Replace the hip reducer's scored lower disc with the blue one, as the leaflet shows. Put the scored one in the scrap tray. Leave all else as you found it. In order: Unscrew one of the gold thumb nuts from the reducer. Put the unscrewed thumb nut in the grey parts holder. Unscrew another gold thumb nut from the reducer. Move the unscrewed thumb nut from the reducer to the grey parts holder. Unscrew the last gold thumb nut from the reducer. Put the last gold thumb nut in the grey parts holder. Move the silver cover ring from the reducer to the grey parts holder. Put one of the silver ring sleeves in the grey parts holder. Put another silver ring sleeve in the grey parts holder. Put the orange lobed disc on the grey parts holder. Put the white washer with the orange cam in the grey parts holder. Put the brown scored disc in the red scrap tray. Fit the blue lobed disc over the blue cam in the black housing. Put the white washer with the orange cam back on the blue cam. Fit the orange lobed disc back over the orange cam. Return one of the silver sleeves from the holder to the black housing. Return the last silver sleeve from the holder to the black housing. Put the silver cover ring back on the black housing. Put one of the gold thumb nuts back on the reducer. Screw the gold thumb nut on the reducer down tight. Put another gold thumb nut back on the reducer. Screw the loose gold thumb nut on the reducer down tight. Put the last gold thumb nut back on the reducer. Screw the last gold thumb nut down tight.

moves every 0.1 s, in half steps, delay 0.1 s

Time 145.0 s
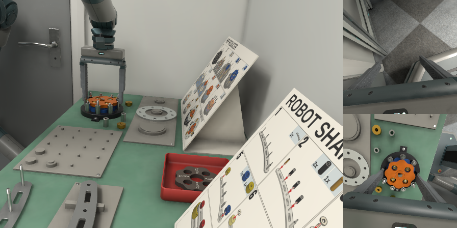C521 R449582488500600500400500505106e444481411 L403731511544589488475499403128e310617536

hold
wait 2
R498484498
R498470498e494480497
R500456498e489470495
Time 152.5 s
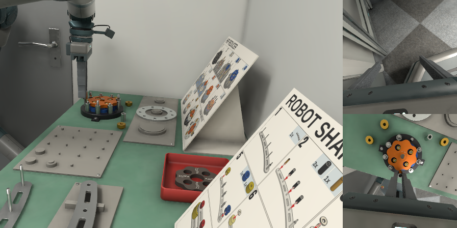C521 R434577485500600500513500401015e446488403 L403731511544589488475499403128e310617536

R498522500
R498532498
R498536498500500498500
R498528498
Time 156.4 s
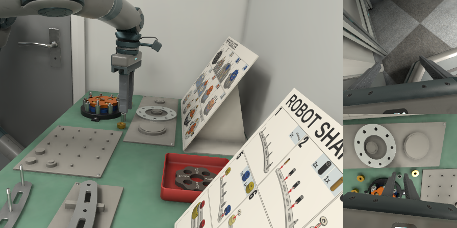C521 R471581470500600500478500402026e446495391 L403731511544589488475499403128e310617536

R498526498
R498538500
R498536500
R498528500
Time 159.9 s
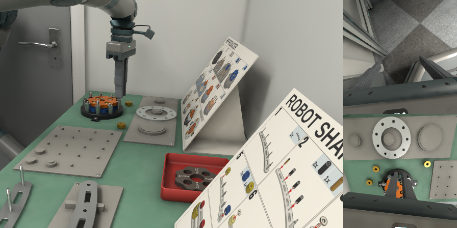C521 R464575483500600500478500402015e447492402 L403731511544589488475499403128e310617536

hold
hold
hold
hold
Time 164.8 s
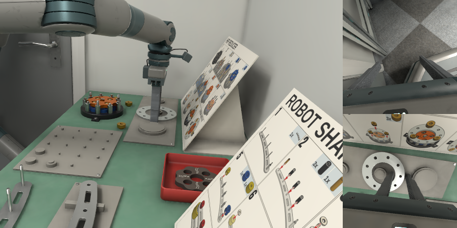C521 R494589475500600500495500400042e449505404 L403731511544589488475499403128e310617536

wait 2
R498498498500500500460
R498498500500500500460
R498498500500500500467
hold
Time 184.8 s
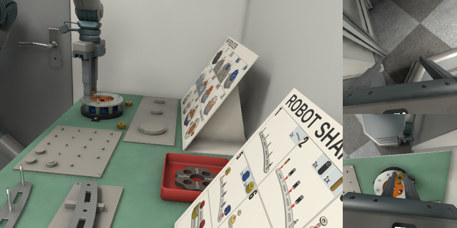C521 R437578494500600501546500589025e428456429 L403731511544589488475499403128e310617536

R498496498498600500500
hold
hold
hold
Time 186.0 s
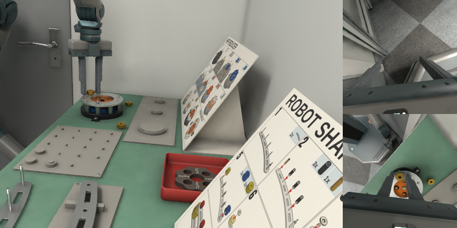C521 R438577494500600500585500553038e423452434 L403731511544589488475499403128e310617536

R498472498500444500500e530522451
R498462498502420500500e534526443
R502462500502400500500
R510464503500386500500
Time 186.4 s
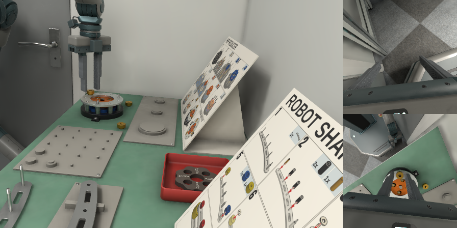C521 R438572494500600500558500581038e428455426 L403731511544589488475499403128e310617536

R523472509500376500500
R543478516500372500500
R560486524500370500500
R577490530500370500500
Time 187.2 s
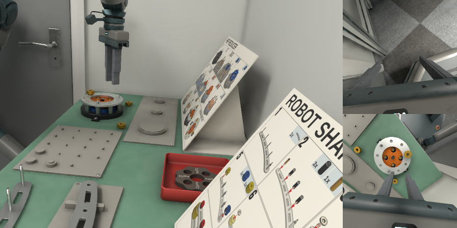C521 R458569503499600500428499569038e442479423 L403731511544589488475499403128e310617536

R566526525502392498500
R547538520502408498500
R532546512500432498500
R515554506500460498500
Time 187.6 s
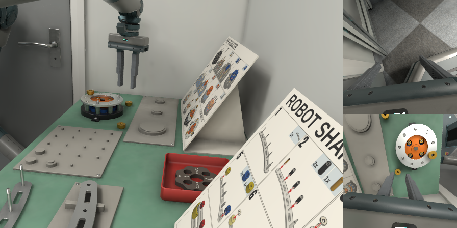C521 R468574507499600500402499522038e444489427 L403731511544589488475499403128e310617536

R504552501
R500546500
R500534498
R498520498
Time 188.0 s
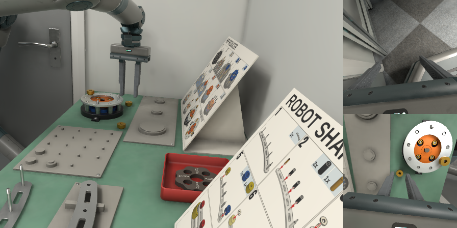C521 R468582507500600499401500514038e445494428 L403731511544589488475499403128e310617536

hold
hold
R498498498
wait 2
R500502498
R500508498502500500500
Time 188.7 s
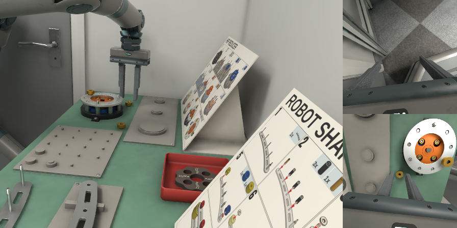C521 R468584507500600499401500514038e445495428 L403731511544589488475499403128e310617536

R498518498
R498526498
R498526498
R498520498
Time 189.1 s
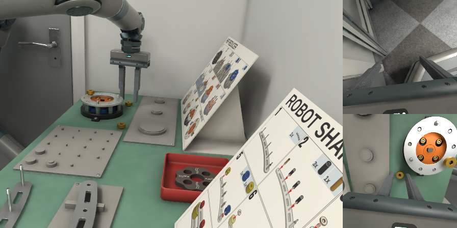C521 R468587507500600500401500514038e446497428 L403731511544589488475499403128e310617536

hold
hold
hold
hold
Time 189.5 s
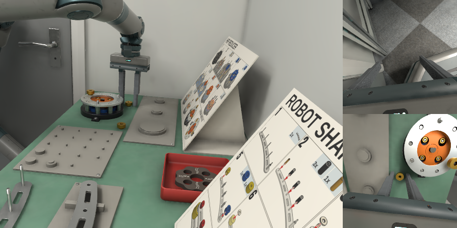C521 R468589507500600500401500514038e446498428 L403731511544589488475499403128e310617536

R498498498500500500462
hold
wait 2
R500494498
R500484498
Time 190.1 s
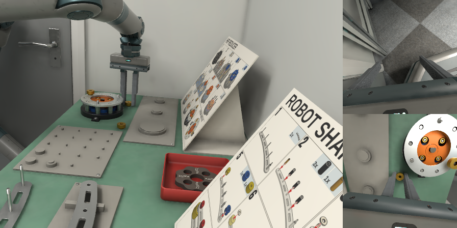C521 R468589507500600500401500514025e446498428 L403731511544589488475499403128e310617536

R498472498
R498456498
R498446498
R498436498
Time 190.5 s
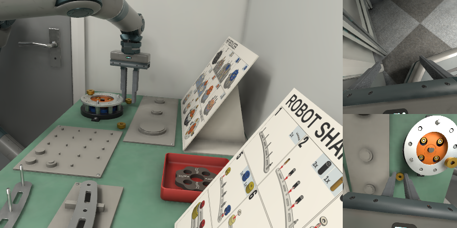C521 R468585507500600500401500514025e446495428 L403731511544589488475499403128e310617536

R498434498500490500500
R498434498500470500500
R497442496500446500500
R495450495500420500500
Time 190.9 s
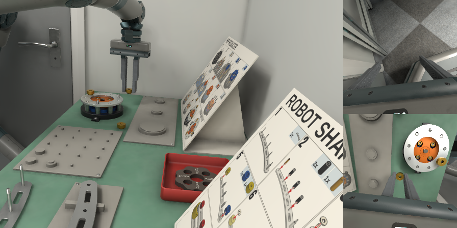C521 R468574507500600500400500505025e445491427 L403731511544589488475499403128e310617536

R492462489500398500500e502496486
R490472483500380500500e505504481
R487480478500370500500e506506473
R484486470500364500500
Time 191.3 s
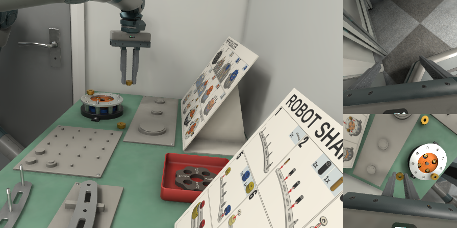C521 R468568506500600500413500451025e445490423 L403731511544589488475499403128e310617536

R483490466500362500500
R481494462500362500500
R481498462498362500500
R481502462498362500500
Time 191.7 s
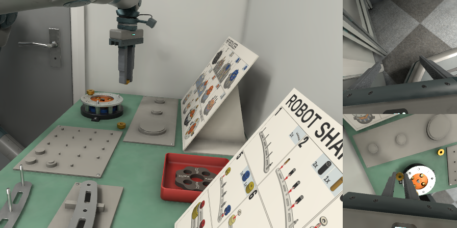C521 R465567500500600500472500404025e447493416 L403731511544589488475499403128e310617536

R481504464498366500500
R481506468500372500500e506518467
R484508474500386502500
R489510479500404500500
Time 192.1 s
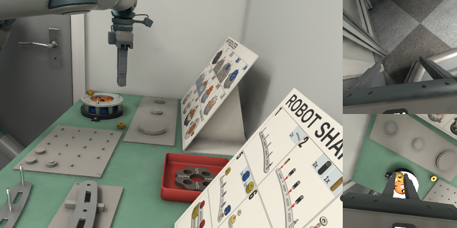C521 R462568495500600500545500410025e448496411 L403731511544589488475499403128e310617536

R492512485500430500500
R495514493500458500500
R495516497
R498514498
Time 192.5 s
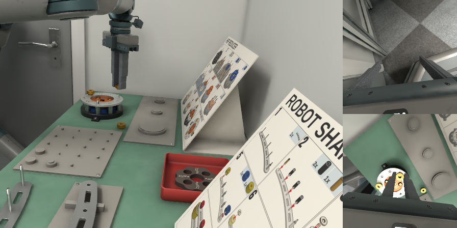C521 R461570493500600500575500434025e448499409 L403731511544589488475499403128e310617536

R498512498
hold
hold
hold
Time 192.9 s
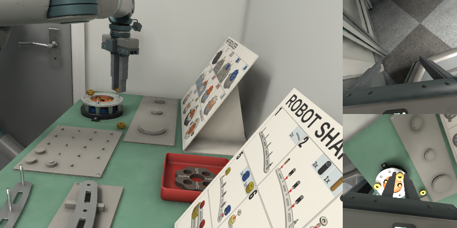C521 R461573493500600500576500435025e449500409 L403731511544589488475499403128e310617536

hold
R498506498
R498512498
R498516498
R498514500
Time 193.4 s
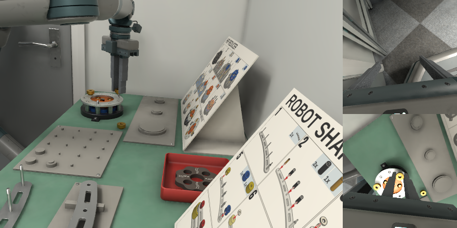C521 R461574493500600500576500435025e449501409 L403731511544589488475499403128e310617536

hold
hold
hold
hold
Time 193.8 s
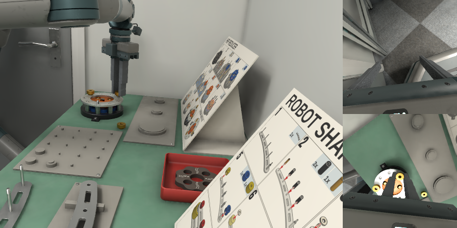C521 R461576493500600500576500434025e449502409 L403731511544589488475499403128e310617536

R498498498500502498500
R498498498500510498500
R498500498500548498500
R498500498500590498500
R498500498500622500500
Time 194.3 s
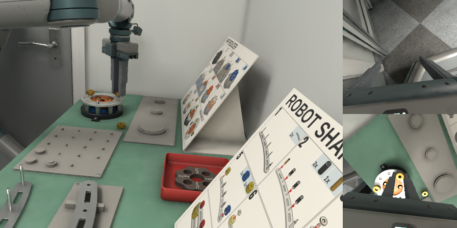C521 R461576493500600500566500425025e449501409 L403731511544589488475499403128e310617536

R498500498500628500511e497480505
R498500498500596500500
R500498498500556500500
R498496498500522500500
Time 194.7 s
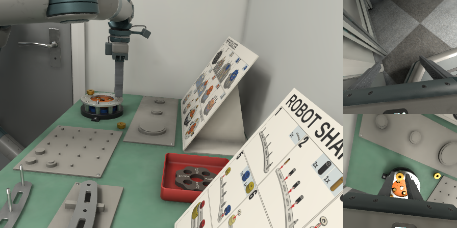C521 R461576493500600500509500400036e448499410 L403731511544589488475499403128e310618536

hold
R489500491
R484502486
R502504486
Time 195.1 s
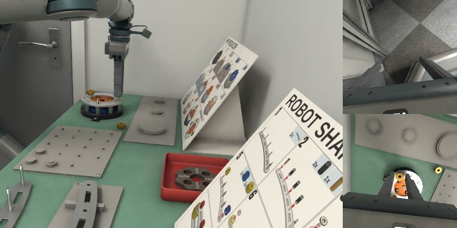C521 R461576492500600500504500400036e448498409 L403731511544589488475499403128e310618536

R529502490
R544500486
R543500476
R529500464
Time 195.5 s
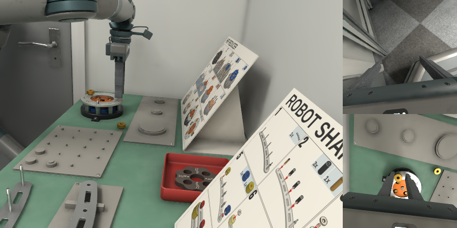C521 R464576492499600501504501400037e449500408 L403731511544589488475499403128e310618537

R516500455
R493500450
R472500457
R454498472
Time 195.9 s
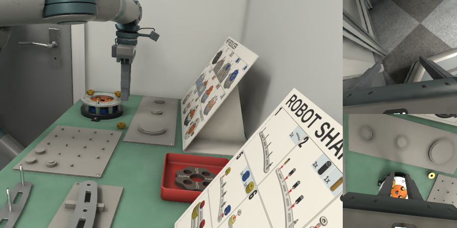C521 R467577485500600501503501400036e448500402 L404731511544589488475499403128e310618536

R436498487
R436498507
R450498519
R466498531
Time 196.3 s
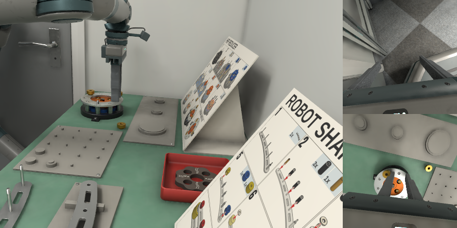C521 R459577483501600499503499400035e448498400 L403731511544589488475499403128e310618536

R481498541
R504498542
R521498537
R544500526
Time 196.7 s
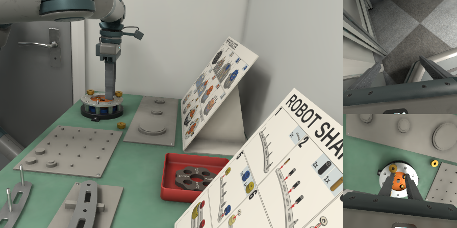C521 R455577488499600499504499400035e448499406 L403731511544589488475499403128e310618536

R564500513
R565500491
R551498477
R532498465
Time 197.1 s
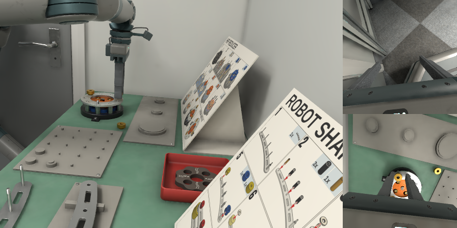C521 R464577492499600500504500400037e449501408 L404731511544589488475499403128e310618536

R516498455
R493498450
R474498459e497488466
R454498474
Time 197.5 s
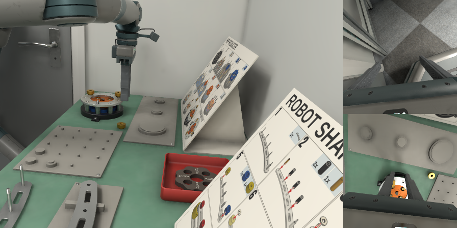C521 R467577485500600500503500400036e449500402 L404731511544589488475499403128e310617536

R436498489
R436498507
R448498519
R466498531
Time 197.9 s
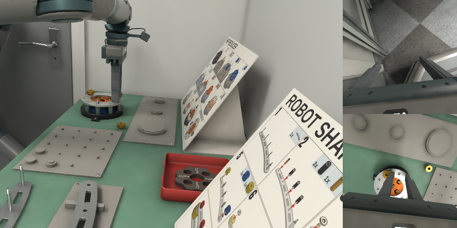C521 R459577483501600499503499400035e448498400 L403731511544589488475499403128e310617536

R479498541
R502498544
R521498537
R544498526
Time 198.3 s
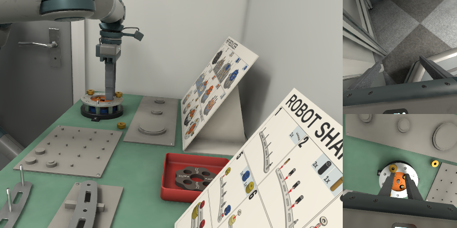C521 R455577488499600499504499400035e448499406 L403731511544589488475499403128e310617536

R566498511
R569498487
R557498474
R539498487
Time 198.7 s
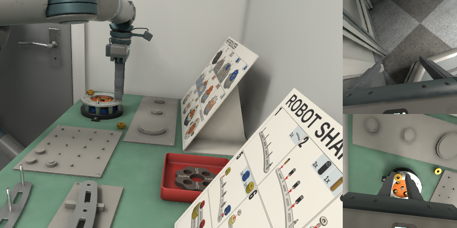C521 R464577492499600500504501400037e449501408 L404731511544589488475499403128e310617536

R518498502
R478498519
R451498523
R452498515
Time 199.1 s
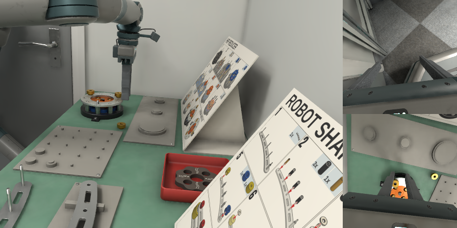C521 R466577491499600500504500400036e449501409 L403731511544589488475499403128e310617536

hold
hold
hold
hold
